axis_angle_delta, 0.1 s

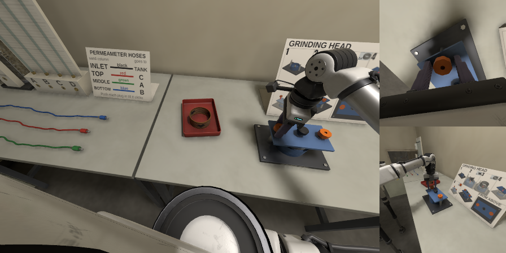R 620 -181 97, 0 0 -100, 99 -11 0, 46. Base. Camera 243 22 489, 59 18 -78, 29 -96 0

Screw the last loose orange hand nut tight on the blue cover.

position: -0.1 0.0 0.1; rotation: 0.00 0.00 1.00 29.0
base: 0.0 0.0 0.0
